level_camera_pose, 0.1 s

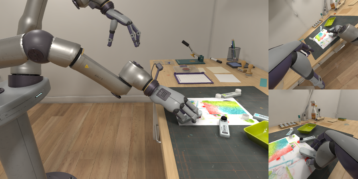R 182 341 564, 60 78 20, 46 -13 -88, 45, tips 17 21 137, 25 82 138, 6 83 138, -11 31 88. L -55 128 836, 0 100 0, -98 0 18, 106, tips 17 12 136, 28 -115 137, 6 -116 138, -18 -116 134. Camera 1130, -1 39 92, 100 3 0
R546585391560578520546487412045t500500500i500500500m500500500r500500500 L486532459500600500402500518106t500500500i500500500m500500500r500500500

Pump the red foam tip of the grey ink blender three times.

R550586393562575520544487411044t499500500i500499500
